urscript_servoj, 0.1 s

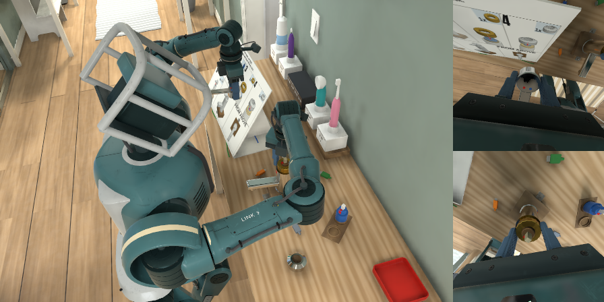R joints 93 -10 -92 75 -87 88 -148, 395 144 145, -1 1 -100, 80 -59 -1, 48. L joints -20 87 48 126 106 -115 41, 288 388 263, -1 0 -100, 6 -100 0, 44. Torso joints 432. Base. Camera 163 -657 1062, 5 70 -71, 98 -16 -9
servoj([1.6152, -0.1725, -1.6019, 1.3164, -1.5098, 1.5337, -2.5880]) # right
rq_move(144) # right
servoj([-0.3454, 1.5272, 0.8421, 2.1987, 1.8455, -1.9990, 0.7191]) # left
rq_move(153) # left
set_torso([0.432])
set_base([0.000, 0.000, 0.0000])

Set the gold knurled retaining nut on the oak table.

servoj([1.6195, -0.1725, -1.5984, 1.3166, -1.5070, 1.5373, -2.5869]) # right
rq_move(167) # right
servoj([-0.3451, 1.5278, 0.8425, 2.1985, 1.8464, -1.9994, 0.7196]) # left
rq_move(176) # left
